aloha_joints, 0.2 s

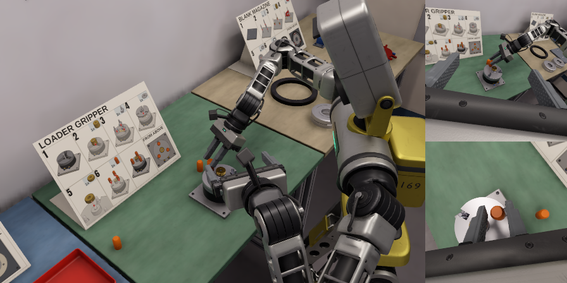R joints 90 53 -97 127 -122 55 47, 445 -96 133, 50 38 -78, 61 -79 1, 29. L joints 43 56 17 121 -60 86 -5, 342 223 424, 37 -88 -30, -92 -40 5, 110. Torso joints 424. Base. Camera 306 822 990, 11 -76 -64, -99 -13 -1
[0.743, 0.976, 0.290, 2.104, -1.049, 1.495, -0.094, 1.00, 1.567, 0.920, -1.688, 2.218, -2.126, 0.960, 0.813, 0.27, 0.424, 0.000, 0.000, 0.000]

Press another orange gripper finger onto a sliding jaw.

[0.741, 0.975, 0.292, 2.104, -1.049, 1.495, -0.094, 1.00, 1.567, 0.920, -1.689, 2.216, -2.123, 0.961, 0.811, 0.32, 0.424, 0.000, 0.000, 0.000]
